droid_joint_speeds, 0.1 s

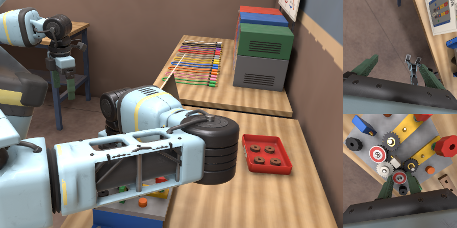R joints 110 17 -99 109 85 -82 79, 391 -16 110, 0 -1 -100, 25 -97 1, 35. L joints 114 75 -86 117 -87 95 -137, 412 381 209, 0 0 -100, 0 -100 0, 110. Torso joints 445. Base. Camera 30 -636 654, 58 68 -45, 78 -62 6

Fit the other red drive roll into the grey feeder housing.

[0.00, 0.00, 0.00, 0.00, 0.00, 0.00, 0.00, 1.00, 0.00, 0.00, 0.00, 0.00, 0.00, 0.00, 0.00, 0.00, 0.000, 0.000, 0.000, 0.00]
